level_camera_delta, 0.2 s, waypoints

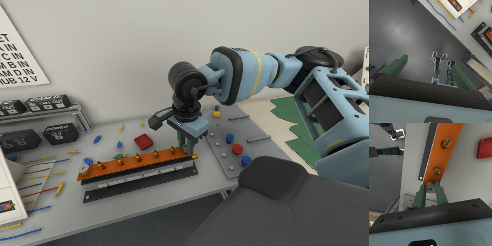R 5 337 288, 0 100 0, -71 0 71, 23. L -399 150 -60, 0 100 0, 77 0 64, 110. Base. Head -40 40. Camera 441, 0 64 77, 100 0 0

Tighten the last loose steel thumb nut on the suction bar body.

R500500501500500499489 L500500500 B500500500
